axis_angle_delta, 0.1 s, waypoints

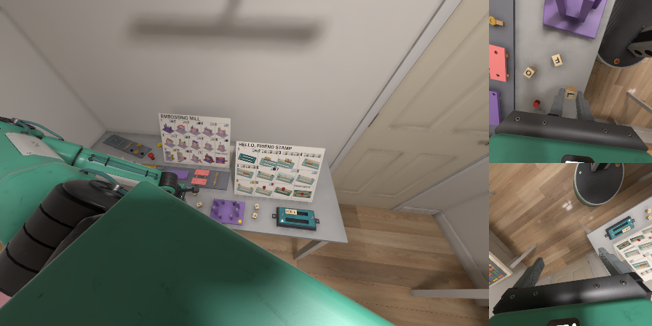R 406 -410 494, 0 0 -100, 0 100 0, 110. L 258 443 87, 0 0 -100, -90 -43 0, 23. Base. Head 29 52. Camera 119 37 820, 54 30 -78, 48 -88 0

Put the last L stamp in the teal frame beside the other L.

right position: 0.0 -0.1 0.0
left position: 1.2 -2.4 4.2; rotation: 0.00 0.01 -1.00 11.8; gripper: 0.0
base: 0.0 0.0 0.0
head: -0.5 -0.1
